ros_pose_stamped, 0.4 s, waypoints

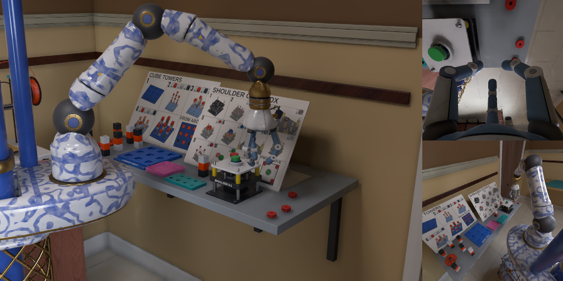R 529 -212 141, 1 -1 -100, -13 -99 1, 40, tips 0 -28 147, 24 13 147, -24 13 147. Base. Camera -137 -1352 583, 40 87 -28, 91 -41 0
pose: {position: {x: 0.5287, y: -0.2116, z: 0.1405}, orientation: {x: 0.998, y: -0.067, z: 0.003, w: 0.003}}
gripper: {position: 0.0395}
thumb: {thumb_x: 0.0000, thumb_y: -0.0283, thumb_z: 0.1469}
index: {index_x: 0.0240, index_y: 0.0135, index_z: 0.1468}
middle: {middle_x: -0.0239, middle_y: 0.0135, middle_z: 0.1468}
base: {forward: 0.0000, left: 0.0000, turn_left: 0.000}

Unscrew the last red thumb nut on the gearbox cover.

pose: {position: {x: 0.5341, y: -0.1209, z: 0.1559}, orientation: {x: 0.878, y: -0.478, z: 0.001, w: 0.000}}
gripper: {position: 0.0385}
thumb: {thumb_x: 0.0000, thumb_y: -0.0283, thumb_z: 0.1470}
index: {index_x: 0.0236, index_y: 0.0128, index_z: 0.1459}
middle: {middle_x: -0.0231, middle_y: 0.0130, middle_z: 0.1459}
base: {forward: 0.0003, left: 0.0001, turn_left: 0.000}
